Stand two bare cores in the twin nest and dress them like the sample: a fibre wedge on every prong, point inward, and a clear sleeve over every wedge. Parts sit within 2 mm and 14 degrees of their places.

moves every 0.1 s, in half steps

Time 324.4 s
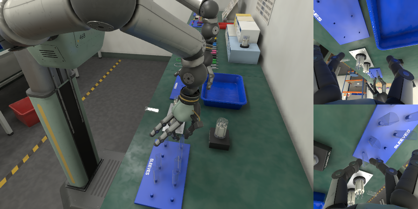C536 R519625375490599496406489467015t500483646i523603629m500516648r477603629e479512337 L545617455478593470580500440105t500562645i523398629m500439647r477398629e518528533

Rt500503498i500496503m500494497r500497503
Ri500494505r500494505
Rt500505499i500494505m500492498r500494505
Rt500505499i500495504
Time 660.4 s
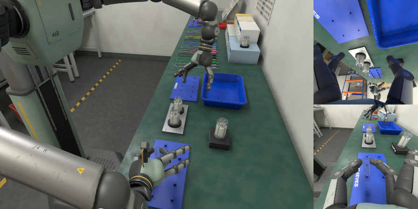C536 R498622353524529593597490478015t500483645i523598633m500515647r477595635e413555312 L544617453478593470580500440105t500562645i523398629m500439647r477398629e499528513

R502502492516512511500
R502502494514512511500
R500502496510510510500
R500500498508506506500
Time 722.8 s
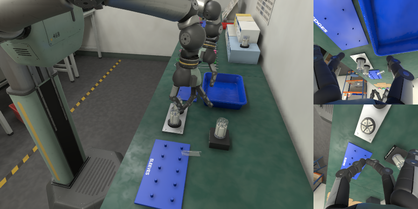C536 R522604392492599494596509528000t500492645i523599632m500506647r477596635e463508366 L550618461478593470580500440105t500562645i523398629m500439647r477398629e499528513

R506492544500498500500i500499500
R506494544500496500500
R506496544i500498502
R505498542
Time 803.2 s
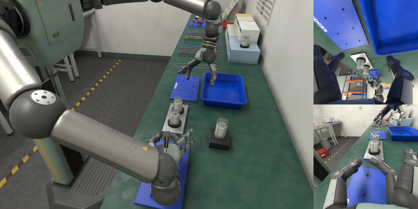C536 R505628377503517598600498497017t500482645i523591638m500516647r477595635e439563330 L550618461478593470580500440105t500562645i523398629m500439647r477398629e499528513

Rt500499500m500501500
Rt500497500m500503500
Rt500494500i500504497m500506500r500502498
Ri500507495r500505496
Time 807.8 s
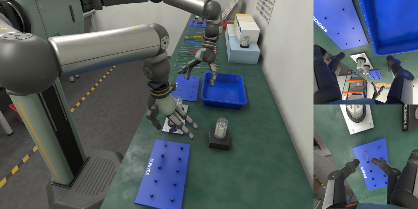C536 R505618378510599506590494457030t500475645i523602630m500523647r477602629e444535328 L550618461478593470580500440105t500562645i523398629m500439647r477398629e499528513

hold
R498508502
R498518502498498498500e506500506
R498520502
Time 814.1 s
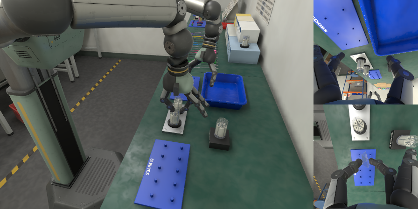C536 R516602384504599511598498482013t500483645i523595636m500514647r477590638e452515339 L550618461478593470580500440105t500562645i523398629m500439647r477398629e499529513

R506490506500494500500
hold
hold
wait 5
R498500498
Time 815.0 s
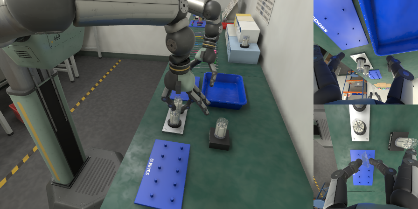C536 R517602385503599511599498484013t500483645i523595636m500514647r477590638e452514341 L550618461478593470580500440105t500562645i523398629m500439647r477398629e499529513

hold
hold
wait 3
Rt500503499i500501499m500493497
hold
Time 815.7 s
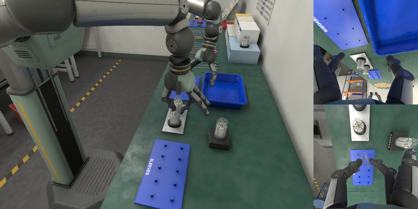C536 R517602385503599511599498484013t500482645i523595636m500514647r477590638e452514341 L550618461478593470580500440105t500562645i523398629m500439647r477398629e499529513

hold
R498496504500498500500
R500496508500496500500
R504496514502494500500
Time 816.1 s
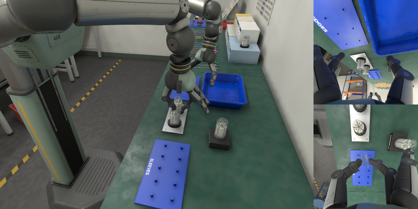C536 R518601386503599512599499486013t500482645i523593637m500513647r477590638e453514341 L550618461478593470580500440105t500562645i523398629m500439647r477398629e499529513

R509496518502492500500
R509496520502492500500
R509498520502492500500
R509498520502492500500
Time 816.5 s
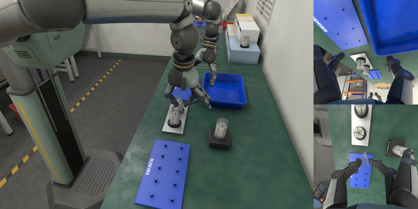C536 R520601390502599514600499492013t500482645i523593637m500513647r477590638e455514345 L550618461478593470580500440105t500562645i523398629m500439647r477398629e499529513

R509498518502492500500
R509496520502492500500
R511496520502492500500
R509498520502490500500
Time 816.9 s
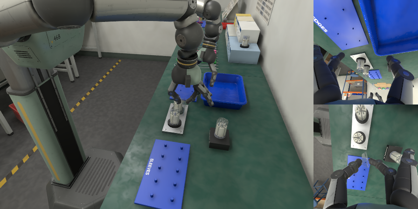C536 R523601394501599515600499499013t500482645i523593637m500513647r477590638e458514349 L550618461478593470580500440105t500562645i523398629m500439647r477398629e499529513

R507500520502490500500
R507500522502492500500
R507498522502492500500
R505498522502490500500
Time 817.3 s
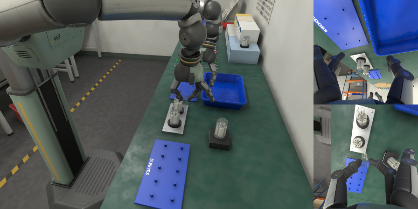C536 R525601399499599516600500506013t500482645i523593637m500513647r477590638e460515354 L550618461478593470580500440105t500562645i523398629m500439647r477398629e499529513

R503498520502490500500
R503498520502492500500
R505498522502492500500e511496532
R505500524502492500500
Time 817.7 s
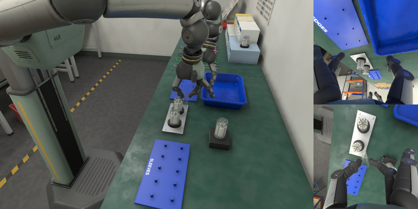C536 R526601404498598518599500513013t500482645i523593637m500513647r477590638e462514358 L550618461478593470580500440105t500562645i523398629m500439647r477398629e499529513

R503498524502492500500
R501496522502492500500
R501498522502492500500
R501498522502492500500
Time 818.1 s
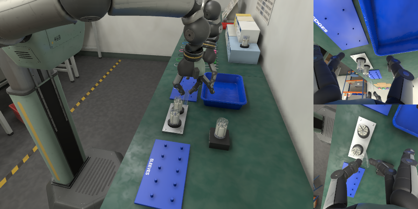C536 R527601409497598519598500518013t500482645i523593637m500513647r477590638e464514363 L550618461478593470580500440105t500562645i523398629m500439647r477398629e499529513

R499500520502492500500
R501500520502494500500
R501498520502494500500
R501498522502492500500
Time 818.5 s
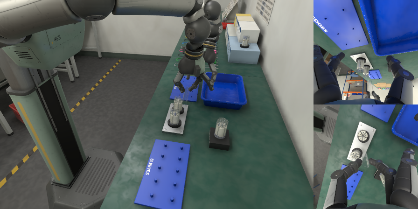C536 R528601414495598520597500523013t500482645i523593637m500513647r477590638e465514367 L550618461478593470580500440105t500562645i523398629m500439647r477398629e499529513

R499500520502492500500
R499498516502494500500
R500498510
R500498504
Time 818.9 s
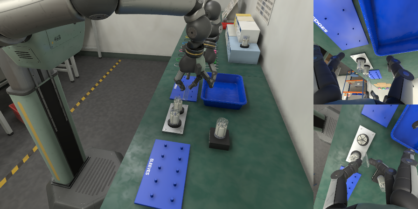C536 R529601417494598521596500527013t500482645i523593637m500513647r477590638e466515371 L550618462478593470580500440105t500562645i523398629m500439647r477398629e499529513

hold
hold
R496498500500498500500
hold
hold
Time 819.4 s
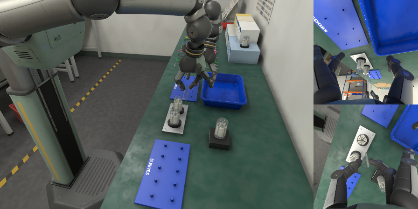C536 R529601418494598521596500528013t500482645i523593637m500513647r477590638e466515371 L550618461478593470580500440105t500562645i523398629m500439647r477398629e499529513

hold
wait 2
R496498496
hold
hold
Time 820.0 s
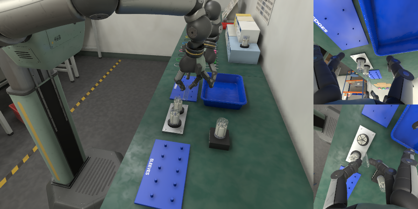C536 R529601417494598521596500528013t500482645i523593637m500513647r477590638e466515371 L550618461478593470580500440105t500562645i523398629m500439647r477398629e499529513

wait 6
R496500502
R494500506
R494500510500498500500
R495500514500496500500
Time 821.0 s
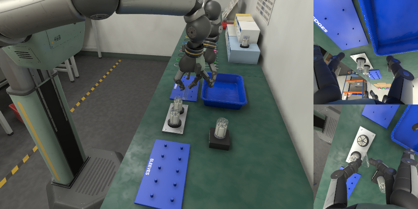C536 R529601419494598521596500529013t500482645i523593637m500513647r477590638e466515372 L550618461478593470580500440105t500562645i523398629m500439647r477398629e499529513

R497502514500496500500
R497502514502496502500
R495502514
R495500516500496500500
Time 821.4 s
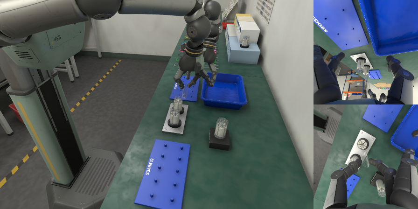C536 R528602422492597521595501531013t500482645i523593637m500513647r477590638e467516375 L550618462478593470580500440105t500562645i523398629m500439647r477398629e499529513

R495500516500496500500
R495500516500496500500
R497502514
R496502512500498500500
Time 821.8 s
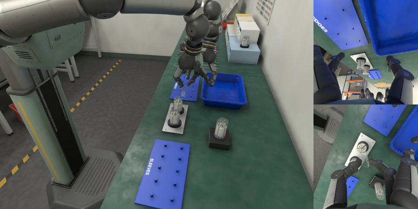C536 R528602426491597521594501534013t500482645i523593637m500513647r477590638e468516378 L550618462478593470580500440105t500562645i523398629m500439647r477398629e499529513

R494502510502498502500
R494504508502498502500
R494504508500498500500
R494504508500498500500
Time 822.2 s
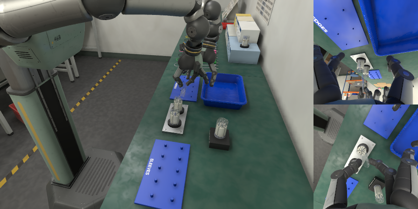C536 R528603429490597521593502536013t500482645i523593637m500513647r477590638e468517381 L550618462478593470580500440105t500562645i523398629m500439647r477398629e499529513

R496502508500498500500
R496502506
R496502504
R496502500
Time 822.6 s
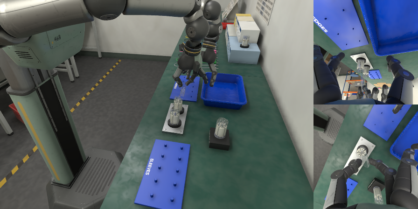C536 R528604430490597521593502536013t500482645i523593637m500513647r477590638e468518382 L550618462478593470580500440105t500562645i523398629m500439647r477398629e499529513

R496500498
R496500498
hold
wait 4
R496500500500498500500
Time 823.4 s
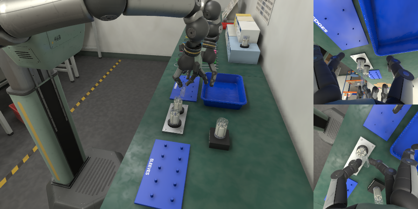C536 R528605430490597521593502536013t500482645i523593637m500513647r477590638e469518382 L550618462478593470580500440105t500562645i523398629m500439647r477398629e499529513

R496502500
R496506498
R498508498
R498506498
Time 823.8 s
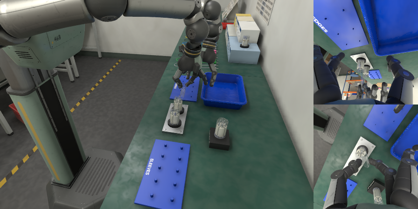C536 R528606431489597521593502537013t500482645i523593637m500513647r477590638e469519383 L550618462478593470580500440105t500562645i523398629m500439647r477398629e499529513

R496506500
R496506500
R496508498
R496508498
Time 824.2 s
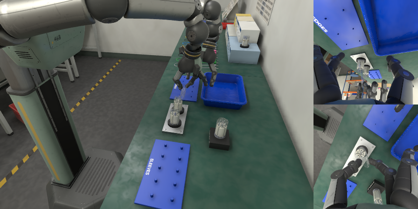C536 R528608431489597521593502537013t500482645i523593637m500513647r477590638e469520383 L550618462478593470580500440105t500562645i523398629m500439647r477398629e499529513

R494508498
R492506496
R494504496
R494506496
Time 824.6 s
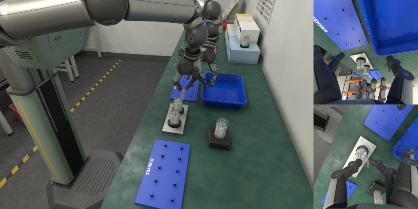C536 R528610430489597521593502537013t500482645i523593637m500513647r477590638e469521382 L550618462478593470580500440105t500562645i523398629m500439647r477398629e499529513

R494506496
R496504496
R496502498
hold
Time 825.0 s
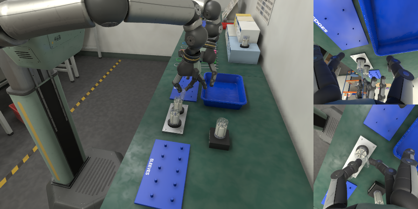C536 R527611430490597521593502537013t500482645i523593637m500513647r477590638e469522382 L550618462478593470580500440105t500562645i523398629m500439647r477398629e499529513

hold
hold
hold
hold
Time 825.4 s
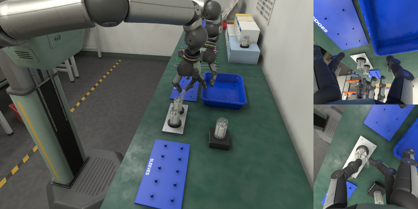C536 R527611430490597521593502537013t500482645i523593637m500513647r477590638e469522382 L550618462478593470580500440105t500562645i523398629m500439647r477398629e499529513

hold
hold
hold
hold
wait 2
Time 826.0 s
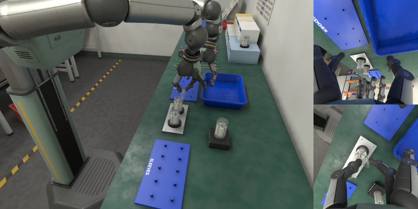C536 R527611430490597521593502537013t500482645i523593637m500513647r477590638e469522382 L550618462478593470580500440105t500562645i523398629m500439647r477398629e499529513

hold
R496500500498498500500
hold
R498500498
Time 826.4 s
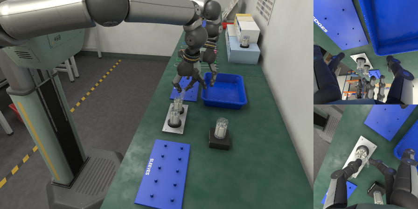C536 R527611430489597520592503538013t500482645i523593637m500513647r477590638e469522383 L550618462478593470580500440105t500562645i523398629m500439647r477398629e499529513

R498502496
hold
R496502498
hold
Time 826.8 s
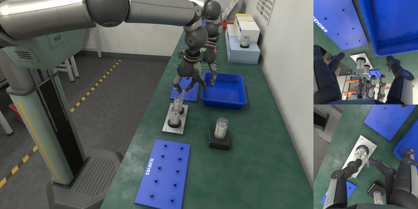C536 R527612430489597520592503538013t500482645i523593637m500513647r477590638e469522383 L550618461478593470580500440105t500562645i523398629m500439647r477398629e499529513

R494500498
R494500498
hold
R496500500
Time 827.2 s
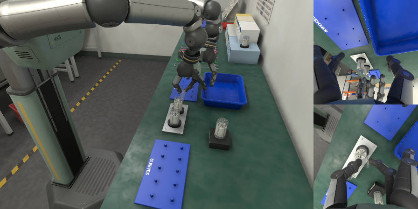C536 R527612430489597520592503538013t500482645i523593637m500513646r477590638e469522383 L550618462478593470580500440105t500562645i523398629m500439647r477398629e499529513

hold
R496500498
hold
hold
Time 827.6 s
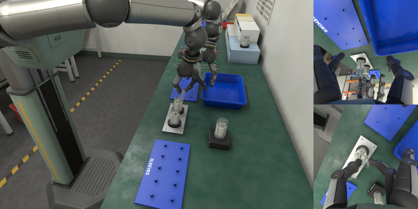C536 R527612430489597520592503538013t500482645i523593637m500513646r477590638e469522383 L550618462478593470580500440105t500562645i523398629m500439647r477398629e499529513

hold
hold
hold
hold
hold
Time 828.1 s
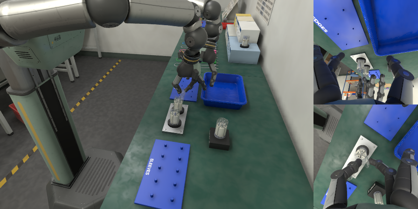C536 R527612430489597520592503538013t500482645i523593637m500513646r477590638e469522383 L550618462478593470580500440105t500562645i523398629m500439647r477398629e499529513

hold
hold
hold
hold
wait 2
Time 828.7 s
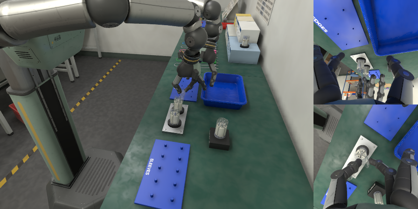C536 R527612430489597520592503538013t500482645i523593637m500513646r477590638e469522383 L550618462478593470580500440105t500562645i523398629m500439647r477398629e499529513

hold
Rt500505499m500495499
hold
hold
hold
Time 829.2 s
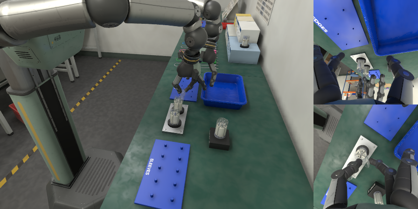C536 R527612430489597520592503538013t500483645i523593637m500514647r477590638e469522383 L550618462478593470580500440105t500562645i523398629m500439647r477398629e499529513

hold
hold
hold
hold
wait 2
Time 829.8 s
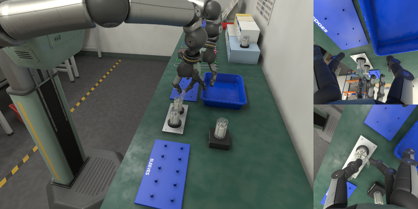C536 R527612430489597520592503538013t500483645i523593637m500514647r477590638e469522383 L550618462478593470580500440105t500562645i523398629m500439647r477398629e499529513

hold
hold
hold
hold
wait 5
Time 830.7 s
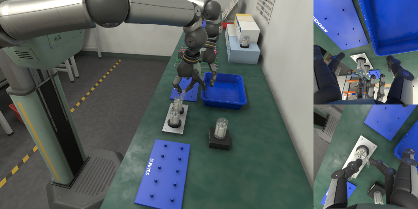C536 R527612430489597520592503538013t500483645i523593637m500514647r477590638e469522383 L550618462478593470580500440105t500562645i523398629m500439647r477398629e499529513

hold
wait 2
R496498498500502500500
R496498500
R496500500502502500500
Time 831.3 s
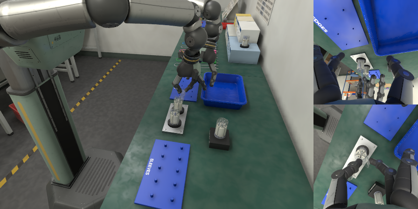C536 R527612430489597520593503537013t500483645i523593637m500514647r477590638e469522383 L550618462478593470580500440105t500562645i523398629m500439647r477398629e499529513

R494498500t500503499m500493497
hold
hold
R496498500
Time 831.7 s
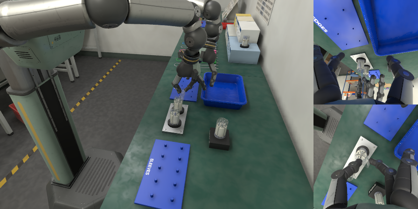C536 R527612431489597521593502537013t500482645i523593637m500514647r477590638e469522382 L550618461478593470580500440105t500562645i523398629m500439647r477398629e499529513

hold
hold
hold
hold
hold
